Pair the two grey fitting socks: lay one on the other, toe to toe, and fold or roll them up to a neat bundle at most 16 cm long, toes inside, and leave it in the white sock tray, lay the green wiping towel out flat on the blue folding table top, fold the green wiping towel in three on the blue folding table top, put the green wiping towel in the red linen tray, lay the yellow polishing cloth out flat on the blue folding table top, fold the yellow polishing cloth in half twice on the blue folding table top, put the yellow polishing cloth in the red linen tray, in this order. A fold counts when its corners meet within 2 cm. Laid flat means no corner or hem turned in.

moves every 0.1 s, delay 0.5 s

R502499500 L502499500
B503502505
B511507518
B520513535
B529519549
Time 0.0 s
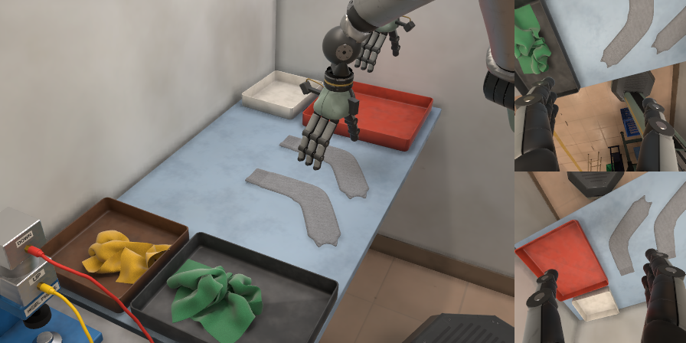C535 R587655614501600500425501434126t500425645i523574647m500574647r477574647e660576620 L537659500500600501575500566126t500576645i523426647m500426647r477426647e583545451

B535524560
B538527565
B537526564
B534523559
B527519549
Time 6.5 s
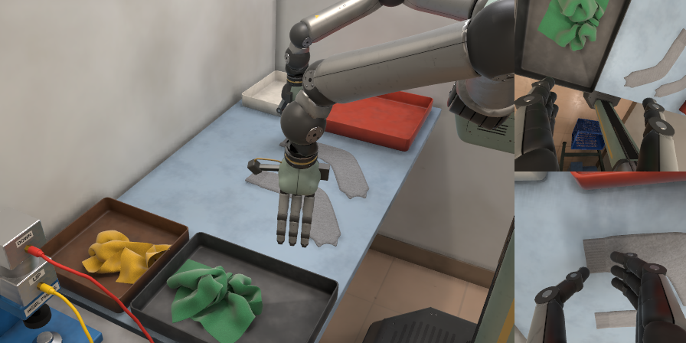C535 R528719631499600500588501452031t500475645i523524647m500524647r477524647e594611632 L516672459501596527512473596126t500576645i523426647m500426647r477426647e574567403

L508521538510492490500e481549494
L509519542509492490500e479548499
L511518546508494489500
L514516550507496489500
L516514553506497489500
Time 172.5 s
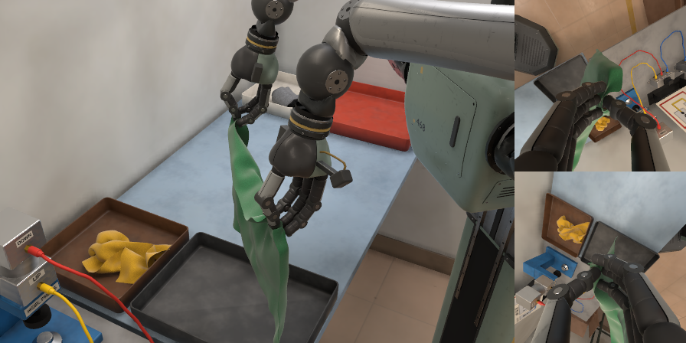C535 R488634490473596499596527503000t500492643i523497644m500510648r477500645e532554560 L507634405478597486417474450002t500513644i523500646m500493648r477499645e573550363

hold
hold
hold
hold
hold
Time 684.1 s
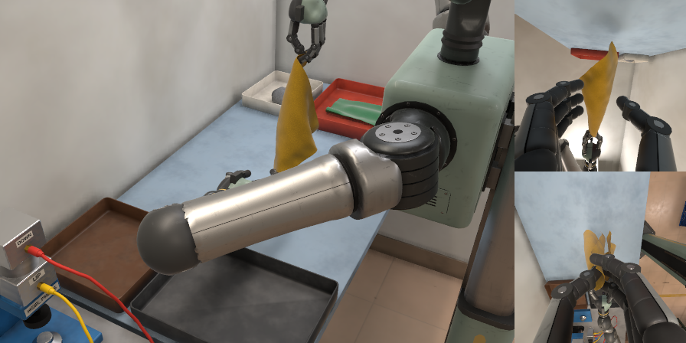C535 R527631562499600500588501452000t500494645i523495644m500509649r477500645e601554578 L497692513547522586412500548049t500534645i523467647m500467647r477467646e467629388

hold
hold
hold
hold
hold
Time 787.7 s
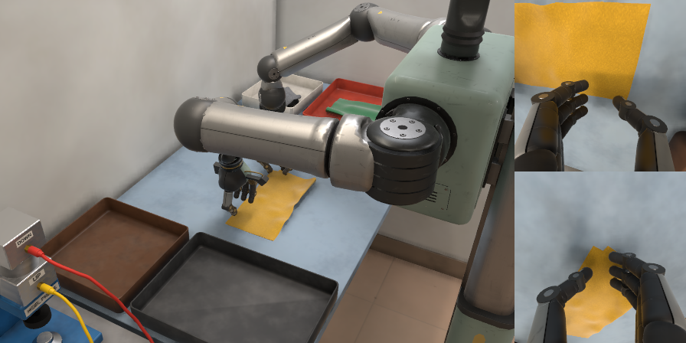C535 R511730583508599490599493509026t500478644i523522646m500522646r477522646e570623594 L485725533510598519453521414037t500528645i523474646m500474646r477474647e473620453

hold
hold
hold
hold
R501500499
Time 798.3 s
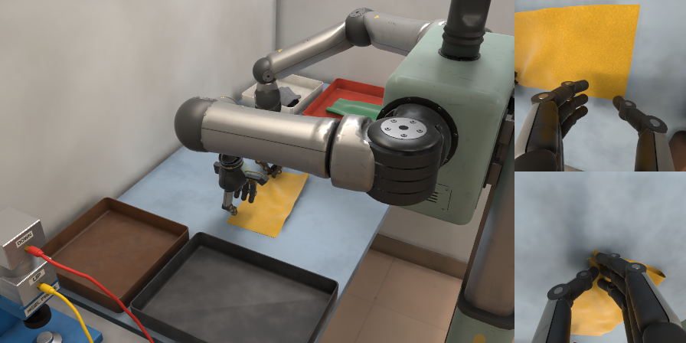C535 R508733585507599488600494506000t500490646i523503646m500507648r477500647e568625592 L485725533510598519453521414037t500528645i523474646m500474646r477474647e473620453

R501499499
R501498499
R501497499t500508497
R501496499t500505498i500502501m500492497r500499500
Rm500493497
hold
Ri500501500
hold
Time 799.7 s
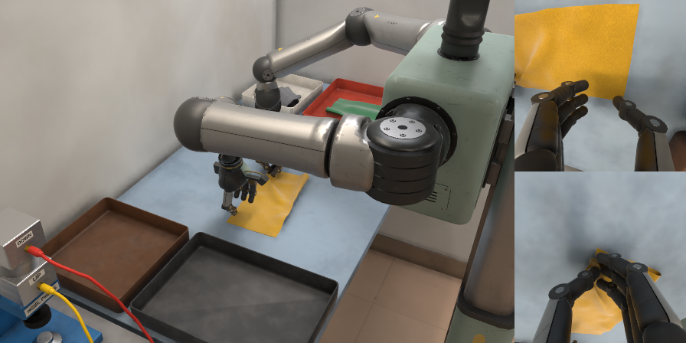C535 R508732585507599488600494506000t500491645i523503646m500508649r477499646e568624593 L485725533510598519453521414037t500528645i523474646m500474646r477474647e473620453

hold
hold
hold
hold
hold
hold
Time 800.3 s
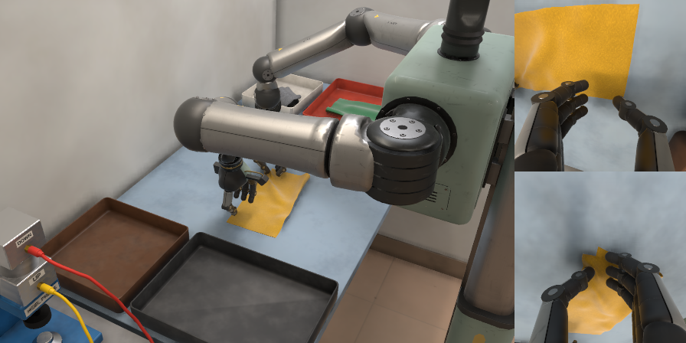C535 R508732585507599488600494506021t500480645i523519647m500518647r477518646e568624592 L485725533510598519453521414037t500528645i523474646m500474646r477474647e473620453

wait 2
R501496499
R502492499
R503491500
R503491500
R502491500
R501491500
R502492500
R502492500
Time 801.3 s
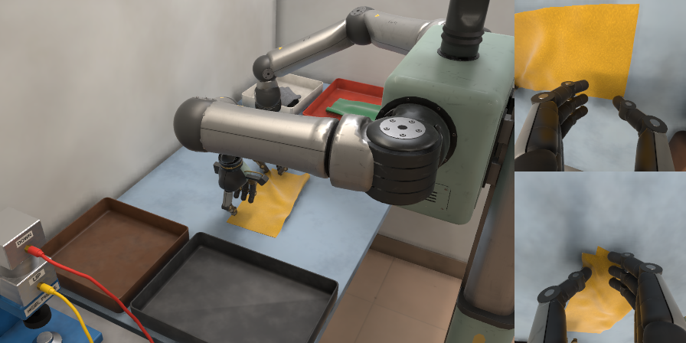C535 R509730585507599488600494506024t500478645i523520647m500520647r477520646e569623593 L485725533510598519453521414037t500528645i523474646m500474646r477474647e473620453

hold
hold
hold
R499498499500503500500t500499500i500502499m500502500r500502500
R498498500501508499500t500497500i500503499m500503500r500503500
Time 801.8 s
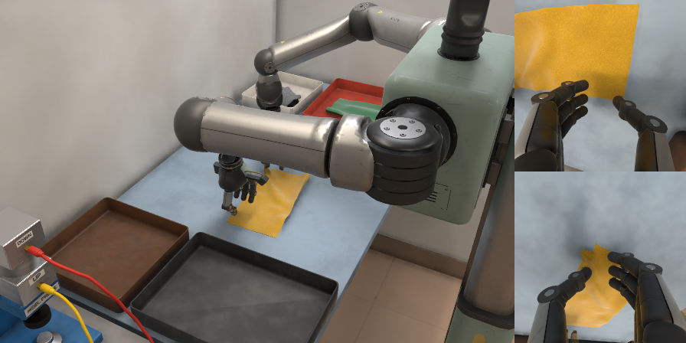C535 R510726586507599488600494506024t500478645i523520647m500520647r477520646e571621594 L485725533510598519453521414037t500528645i523474646m500474646r477474647e473620453

R497499501502512499500i500503500
R496499501502516499500
R495499501502517499500
R495499501502517499500
R496499501502517499500
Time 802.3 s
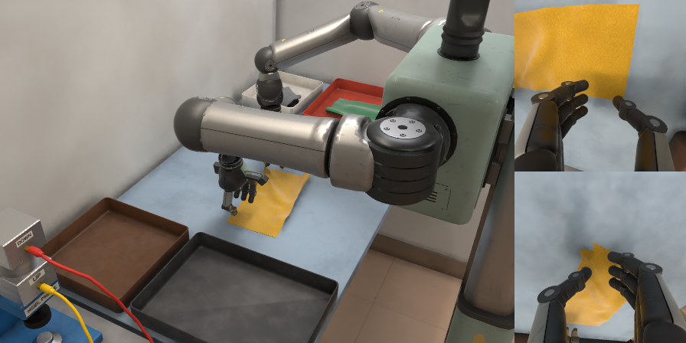C535 R509725586507599488600494502025t500478645i523520647m500521647r477521646e571621594 L485725533510598519453521414037t500528645i523474646m500474646r477474647e473620453

R496499501502517500500
R496499501502517500500
R497499501502517499500e494498497
R497499501502518499500
R497499501502517499500e494498497
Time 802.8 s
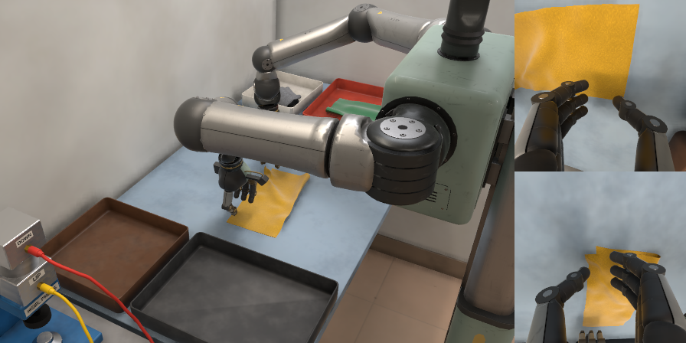C535 R507725587506599489596492473030t500475645i523523647m500523647r477523647e570623593 L485725533510598519453521414037t500528645i523474646m500474646r477474647e473620453

R498499501502517499500
R497498500502517499500
R499499500502517499500
R499500500502517499500
R500500500502517499500
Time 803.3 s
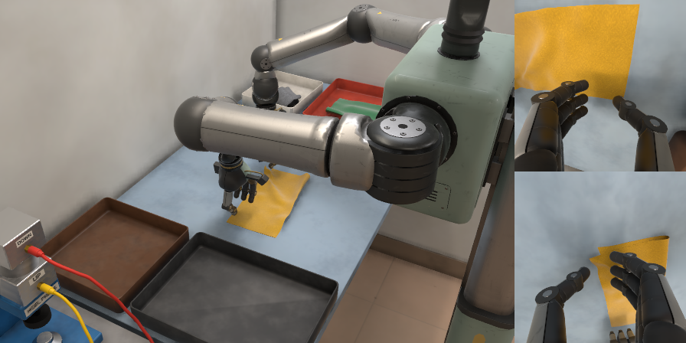C535 R505725589504600491581492443030t500475645i523523647m500523647r477523647e569623593 L485725533510598519453521414037t500528645i523474646m500474646r477474647e473620453

R499500499502516499500
R500502499501512499500
R501505498501506500500
R501507498
R501508498
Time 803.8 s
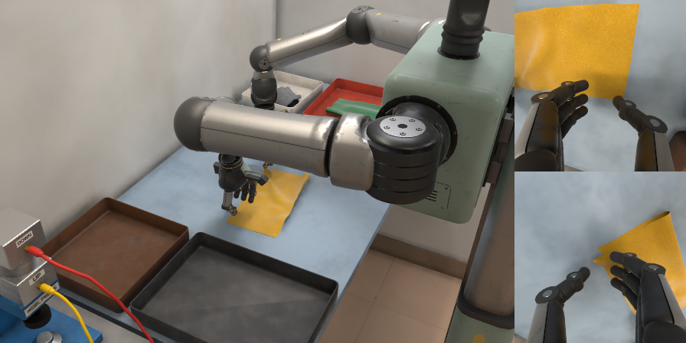C535 R504726590503600493559493419030t500475645i523523647m500523647r477523647e569624593 L485725533510598519453521414037t500528645i523474646m500474646r477474647e473620453

R501509498500500500500
R501508499
R501506499
R501504498
R500502498
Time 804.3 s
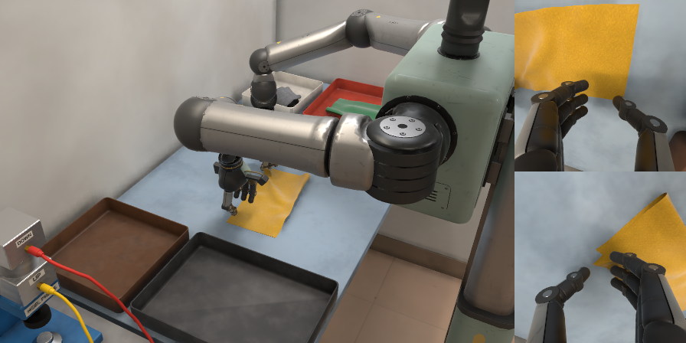C535 R504728590503600495546494412030t500475645i523523647m500523647r477523647e568627592 L485725533510598519453521414037t500528645i523474646m500474646r477474647e473620453

R500500499
hold
hold
R501499498
R502499496
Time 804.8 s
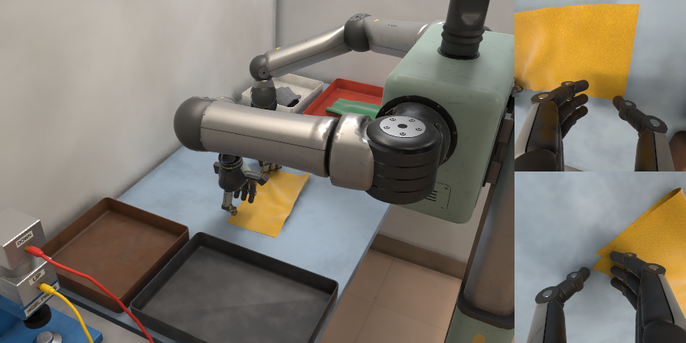C535 R504733590503600495546494412030t500475645i523523647m500523647r477523647e568628591 L485725533510598519453521414037t500528645i523474646m500474646r477474647e473620453

R502499495
R502499496
R502499496
R502499496
R502499496
R502499496
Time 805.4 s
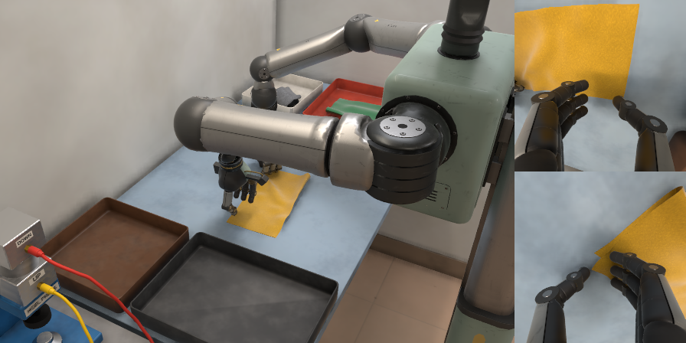C535 R504733589503600495546494412030t500475645i523523647m500523647r477523647e568629592 L485725533510598519453521414037t500528645i523474646m500474646r477474647e473620453

hold
hold
hold
Rt500504500i500496500m500496500r500497500
Rt500505500i500494500m500495500r500495500
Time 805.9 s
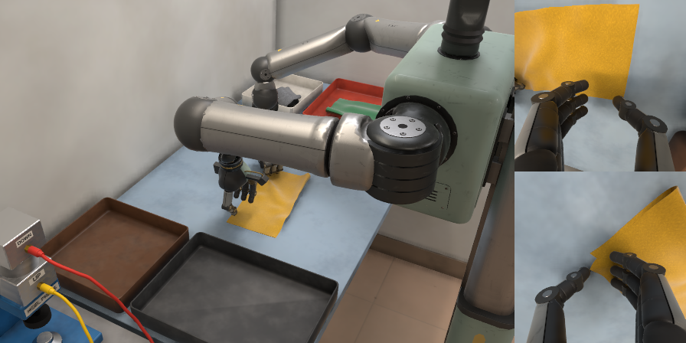C535 R505733587503600495546494412030t500475645i523523647m500523647r477523647e569629592 L485725533510598519453521414037t500528645i523474646m500474646r477474647e473620453

R501499499m500495500
Rt500505500i500494500m500495500r500495500
R500499500t500505500i500494500m500495500r500495500
Rt500505500i500494500m500495500r500495500
Rt500505500i500494500m500495500r500495500
R500499499t500505500i500494500m500495500r500495500
Rt500505500i500494500m500494500r500495500
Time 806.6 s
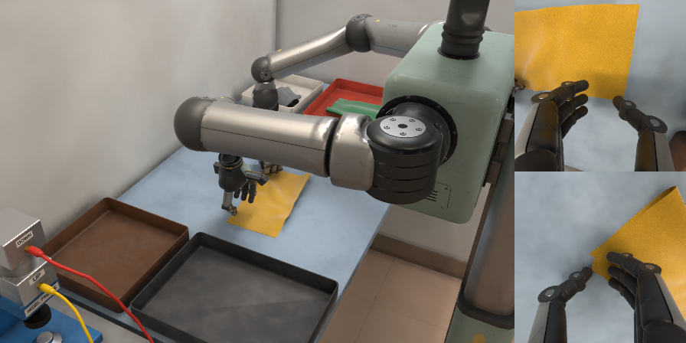C535 R505733587503600495546494412019t500480645i523516647m500517647r477517647e569629592 L485725533510598519453521414037t500528645i523474646m500474646r477474647e473620453

Rt500505500i500494500m500494500r500495500
Rt500505500i500494500m500494500r500495500
Rt500505500i500494500m500494500r500495500
Rt500505500i500494499m500494500r500495500
Rt500505500m500494499r500495500
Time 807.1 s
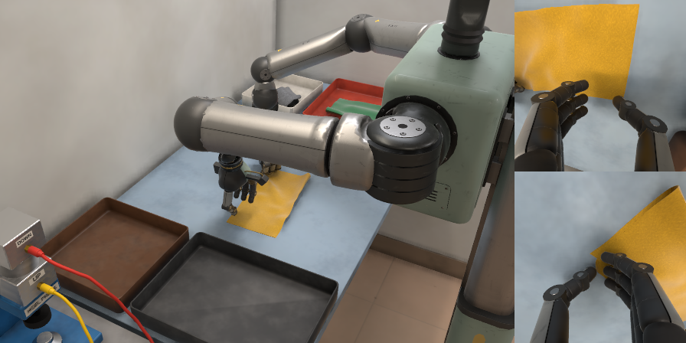C535 R505733588503600495546494412007t500486645i523509647m500511647r477511647e568629592 L485725533510598519453521414037t500528645i523474646m500474646r477474647e473620453

Rt500506500r500495500
Rt500504498m500495498r500499499
Rt500508497i500497499m500492497r500497499
Rt500512494i500495498m500489496r500496498
Rt500513494r500495498
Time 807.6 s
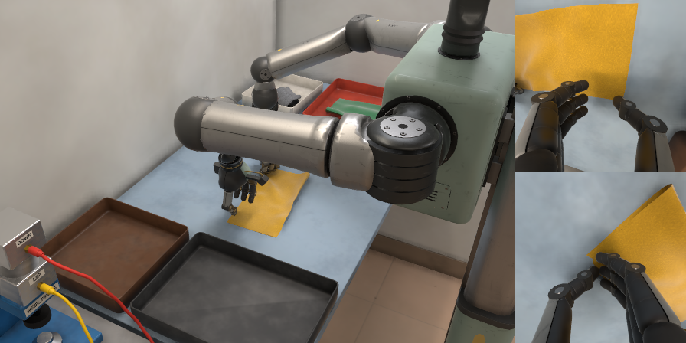C535 R505733588503600495546494412000t500490646i523501647m500506648r477504647e568629592 L485725533510598519453521414037t500528645i523474646m500474646r477474647e473620453

hold
Rm500490496r500498499
R501498499
R501496499
R501493499
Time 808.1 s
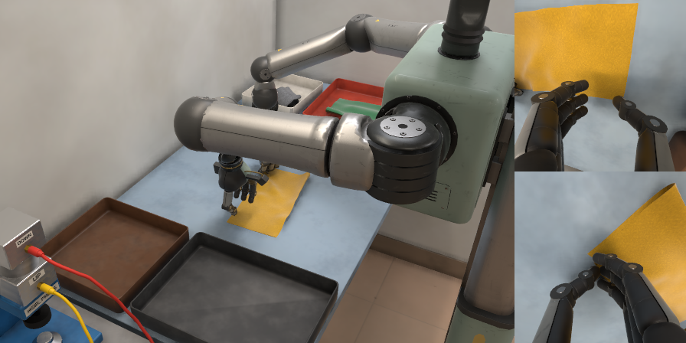C535 R505733588503600495546494412000t500495644i523496645m500505648r477498645e568629592 L485725533510598519453521414037t500528645i523474646m500474646r477474647e473620453

R501492499
R500493498
R500494498
R501495499
hold
hold
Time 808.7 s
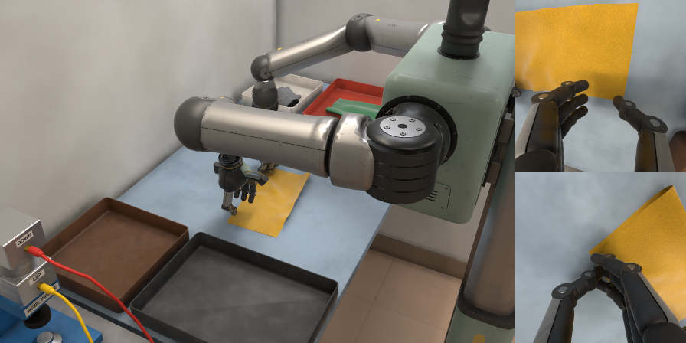C535 R505731588503600495546494412000t500496644i523496645m500505649r477497644e569628592 L485725533510598519453521414037t500528645i523474646m500474646r477474647e473620453

hold
hold
hold
hold
hold
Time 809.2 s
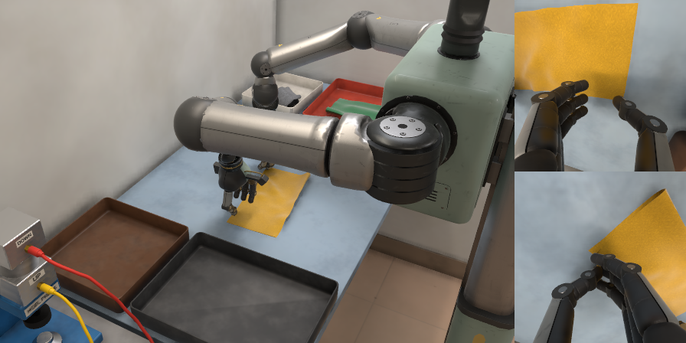C535 R505729588503600495546494412000t500496644i523496645m500505649r477497644e569627593 L485725533510598519453521414037t500528645i523474646m500474646r477474647e473620453

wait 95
R501495499
R503491500501500501500t500503498i500504501m500494497r500504501
R504487501502501501500t500491500i500516502m500507498r500516502
R505485500502501501500t500479501i500527502m500516498r500521502
R505486500502500501500t500478501i500522501m500514499r500524502
R504490500i500518501m500516500r500517501
Ri500510500
hold
hold
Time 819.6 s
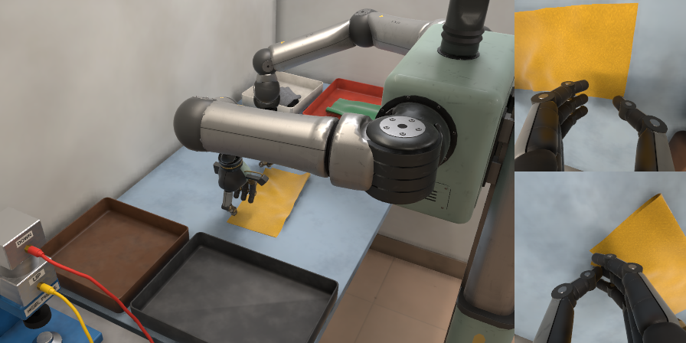C535 R506725589502600496546496411000t500493644i523503646m500508647r477505646e572625594 L485725533510598519453521414037t500528645i523474646m500474646r477474647e473620453

hold
hold
hold
hold
R496499500499500503500 L501500499
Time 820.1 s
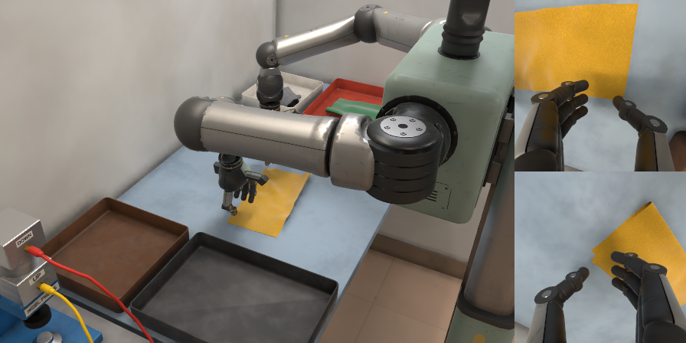C535 R507722589501600498546497411035t500473645i523526647m500526647r477525647e574623595 L485725533510598519453521414037t500528645i523474646m500474646r477474647e473620453

R492499502497500507500 L501502499
R488500504495500511500 L501504500
R485502505494500514500 L501504500
R486503505494501516500 L501505500500501500500
R488504504493501517500 L501505499
R492506503494500515500 L502504499
R495508502495500513500 L501504500500500500500
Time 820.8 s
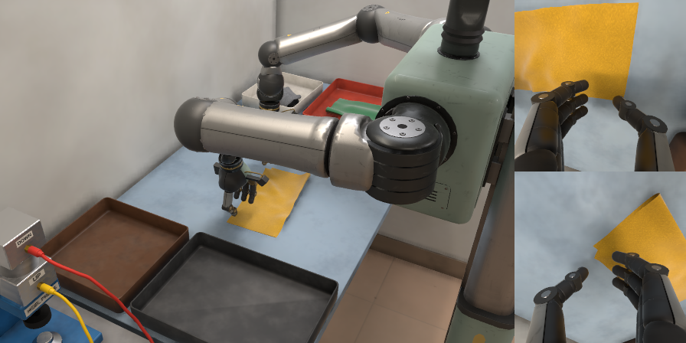C535 R503722590492599493546498411036t500473645i523526647m500526647r477526647e578624597 L485726533510598519453521414037t500528645i523474646m500474646r477474647e473621454

R498510501497500508500 L501503500
R500509500e499503499 L501502499
R500505499
hold
hold
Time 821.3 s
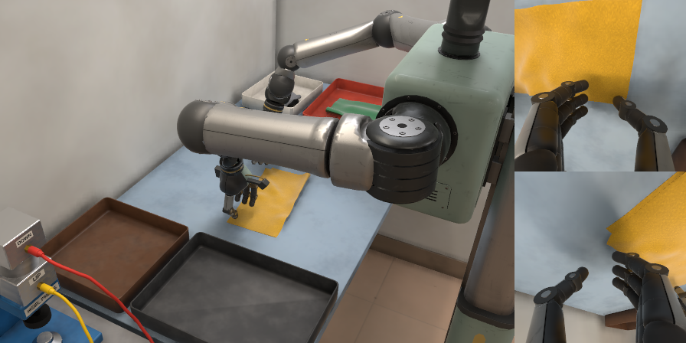C535 R497726593466592483546500411036t500473645i523526647m500526647r477526647e590630599 L486729534511598518453521415037t500528645i523474646m500474646r477474647e474623455

hold
hold
hold
L500500499
L500501499
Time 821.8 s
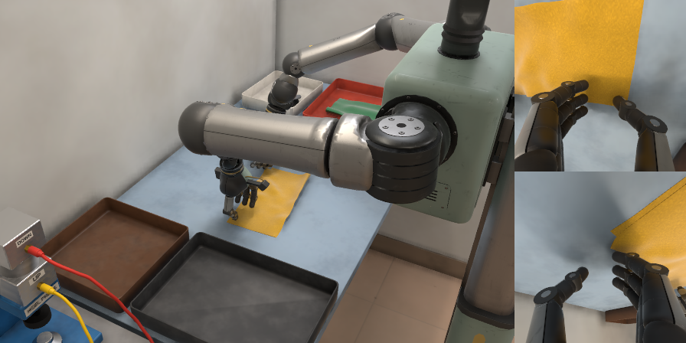C535 R496729593464591482546501411036t500473645i523526647m500526647r477526647e590630599 L486730534511598518453521415037t500528645i523474646m500474646r477474647e474623455

L501502499
L501502499
L501502499
L501502499
L501502499
hold
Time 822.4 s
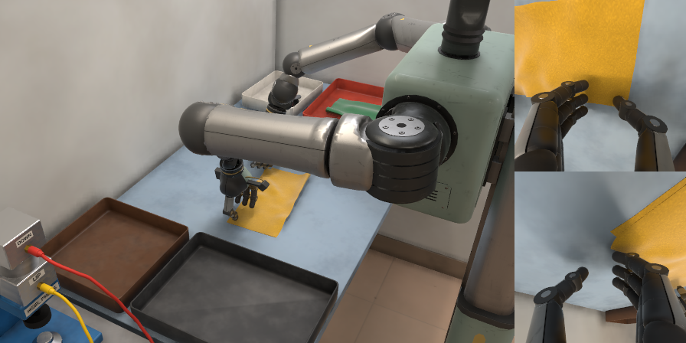C535 R496729593464591482546501411036t500473645i523526647m500526647r477526647e591630599 L486730534511598518453521415037t500528645i523474646m500474646r477474647e475623456

hold
L501502499
R500500499
R500501499 L501502499
R501502499
R502502500 Lt500502500
R502502500
R502502499 Lt500502501
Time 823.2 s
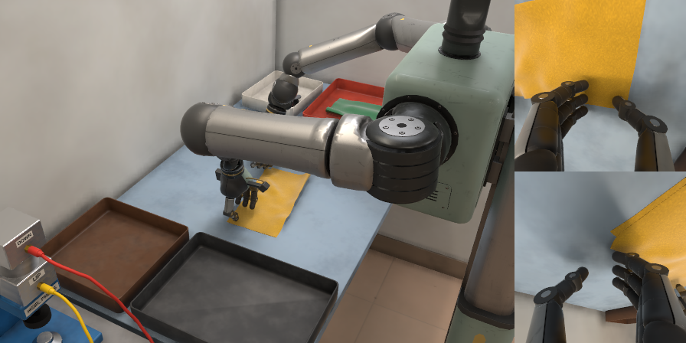C535 R496729593463591482546501411036t500473645i523526647m500526647r477526647e590630599 L486731534510598518453521414035t500527645i523474646m500474646r477474647e475624456

L501502499
hold
Lt500502501
hold
Lt500503501
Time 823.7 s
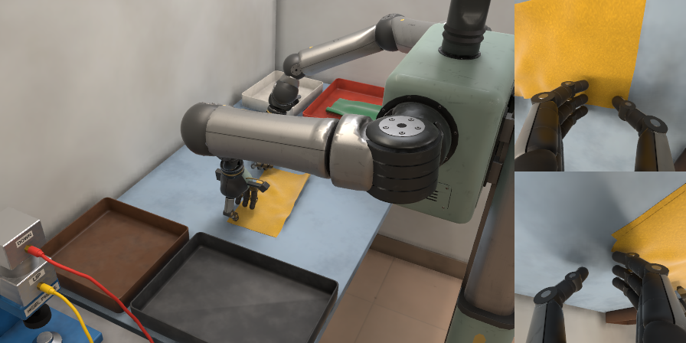C535 R497730593464591482546501411036t500473645i523526647m500526647r477526647e590631599 L486731535510598518453521414035t500527644i523474646m500474646r477474647e475624456

hold
R500500499
hold
R500500499
R500500499
Lt500503502
R500501498
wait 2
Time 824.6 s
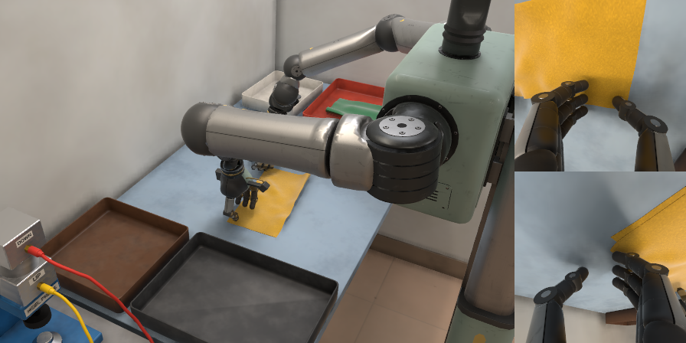C535 R497731593464591482546501411036t500473645i523526646m500526647r477526647e590631599 L486731535510598518453521414036t500527645i523474646m500474646r477474647e475624456

Lt500503501
hold
R500500500i500501501 Lt500504501
R501500500
R502501500
R502501500 L501502499
R503501501
R503501501 Lt500504500
R503502501
R503502500 L500502498
R504502501 L500502498
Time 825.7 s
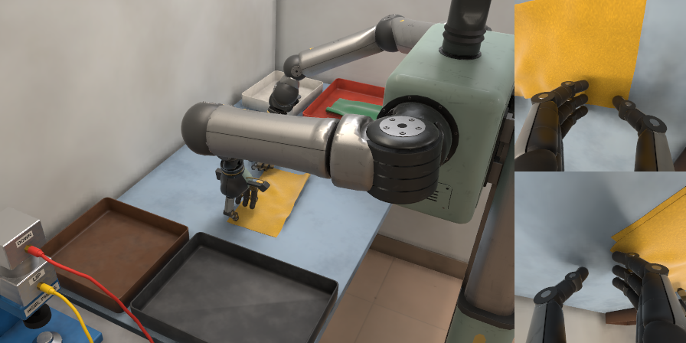C535 R497731593463591482546501411036t500473645i523526647m500526647r477526647e590631599 L486731535510598518453521414036t500528645i523474646m500474646r477474647e475624457

R504502501 Lt500503501
R504502501 L500503498t500503501
R504502500
R504502500
R503502501
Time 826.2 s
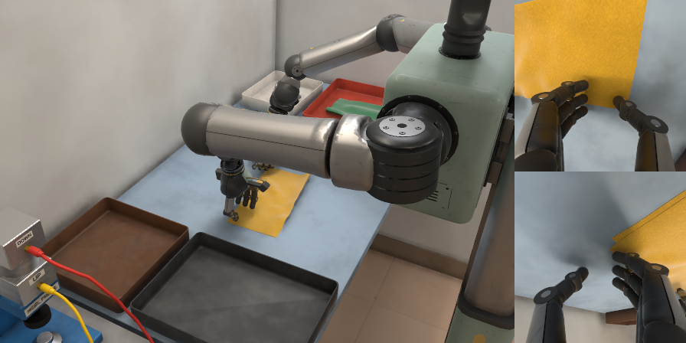C535 R498731594463591482546500411036t500473645i523526647m500526647r477526647e591631599 L486731535511598518453521414037t500528645i523474646m500474646r477474647e475624456

R503502501 L501503499
R504502500i500501501
R503502500
hold
hold
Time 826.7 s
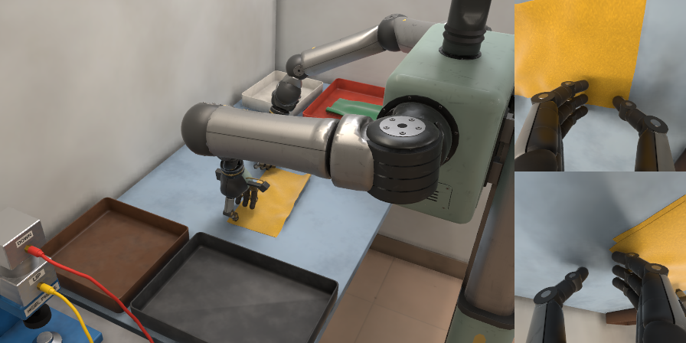C535 R499731595463591482546501411036t500473645i523526646m500526647r477526647e592631599 L486731535510598518453521414036t500528645i523474646m500474646r477474647e475624456

L500502498t500503502
Ri500502501
L501503499
L501503499
hold
R503502500
R503502501 L501502499
R503502501
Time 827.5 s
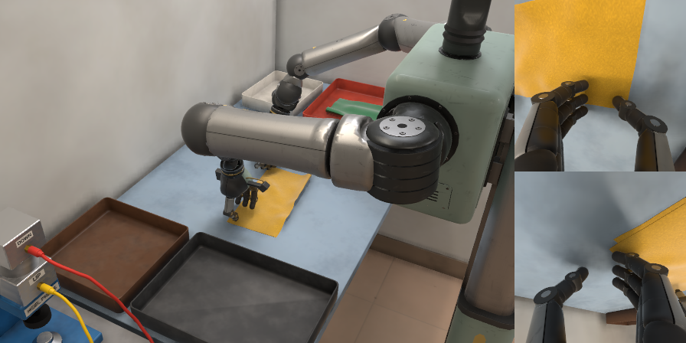C535 R499731595463591482546501411036t500473645i523526647m500526647r477526647e592631599 L486731535510598518453521414036t500528645i523474646m500474646r477474647e475624456

R503502501
R503502501i500501500
R503502501 Lt500503500
R503502501 L500503498
R503502501
R503501501
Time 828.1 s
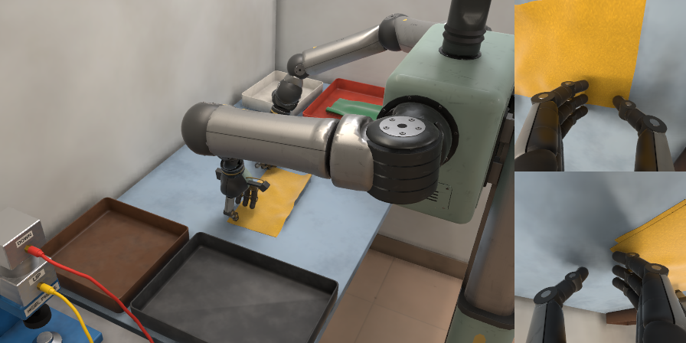C535 R500731596463591482546500411036t500473645i523526647m500526647r477526647e593631599 L486731535510598518453521414036t500528646i523474646m500474646r477474647e475624457

R503502501
R502502501
R502501501i500500501
R503502501
R503502501i500499501 L501503499
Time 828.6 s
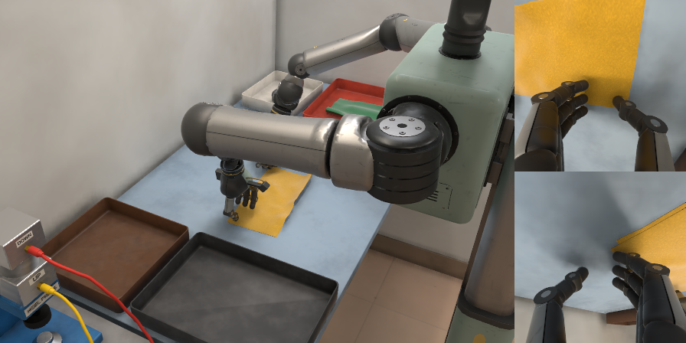C535 R501731596464591482546500411036t500473645i523527646m500526647r477526647e593631599 L486731535510598518453521414036t500528645i523474646m500474646r477474647e475624456

hold
R502502501i500499500
Ri500499500
hold
Ri500498500
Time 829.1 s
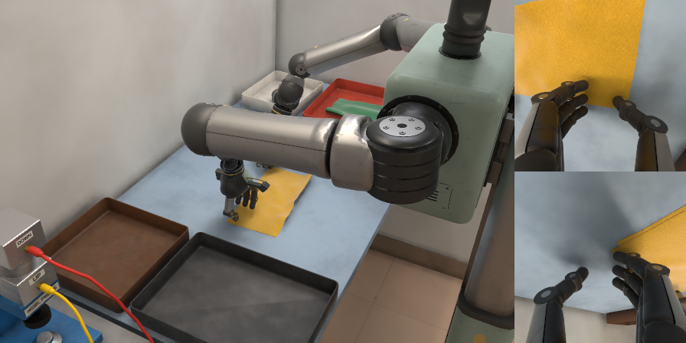C535 R501731597463591482546500411036t500473645i523527647m500526647r477526647e594631600 L486731535510598518453521414036t500528645i523474646m500474646r477474647e475624456

R501501500
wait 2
Le500508498
Ri500498500 Le500517495
Le500524492
Lt500503502e501526492
Lt500502502e503526493
Le505526494
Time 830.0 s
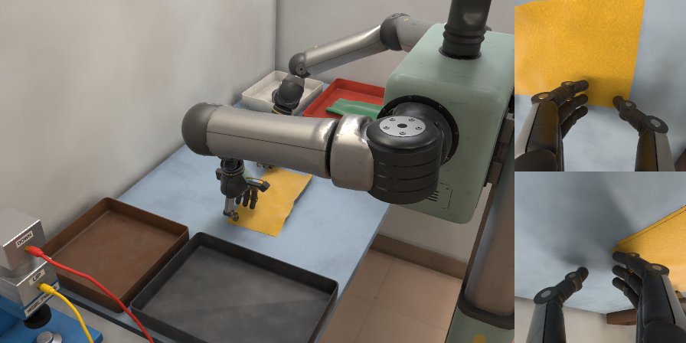C535 R501731597464591482546500411036t500473645i523527647m500526647r477526647e594631600 L486731535510598518452520414036t500528645i523474646m500474646r477474647e475625456

Le506526495
R501499499t500498500i500499500m500501500r500502500 L500501498t500504501i500498500m500498500r500498500e505523495
R501491500t500495500i500504501m500505500r500505500 L501493498t500509500i500494500m500495500r500495500
R500483500t500493500i500508501m500507500r500507500 L501486498500501500500t500511500i500493500m500493500r500493500
R500480498501501499500i500507500 L501482499500507501500t500508499m500495500r500495500
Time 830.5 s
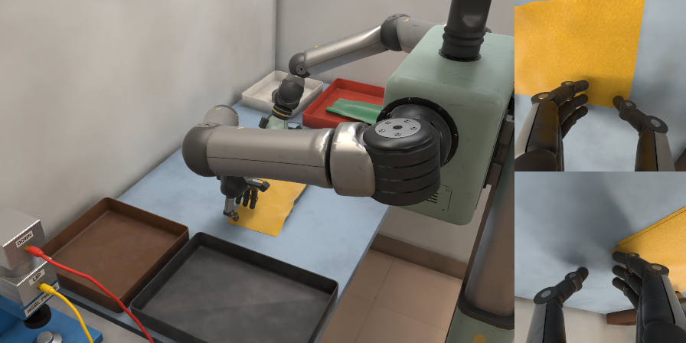C535 R501731597464591482546500411036t500473645i523526647m500526647r477526647e594631600 L486731535510598518452521414037t500528645i523474646m500474646r477474647e476637452

R502484496502502497500 L501485498499512502500t500502499
R502489493502503496500 L499489498499515502500t500498499
R502492491501503496500 L497493497498517503500
R502492489501503496500 L497494497498517503500
R503492486502503496500 L498494497499517503500e501486509
